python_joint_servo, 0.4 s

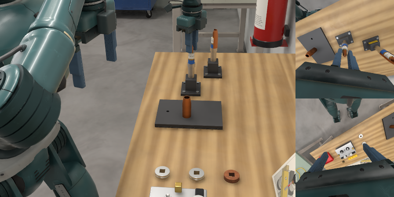R joints 103 18 -60 115 -63 114 -74, 285 -45 372, 0 0 -100, 0 100 0, 110. L joints 34 114 -53 106 106 -70 -21, 278 559 167, 0 0 -100, 29 96 0, 19. Torso joints 448. Base. Camera 667 -611 695, -38 78 -51, 91 41 -4
right.servo_j([1.795, 0.319, -1.051, 1.999, -1.094, 1.990, -1.299])
right.gripper.move(0.110)
left.servo_j([0.599, 1.996, -0.928, 1.847, 1.844, -1.214, -0.364])
left.gripper.move(0.019)
torso.move(0.448)
base.move(0.000, 0.000, 0.000)

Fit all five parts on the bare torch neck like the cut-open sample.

left.servo_j([0.520, 2.019, -0.887, 1.846, 1.878, -1.179, 0.496])
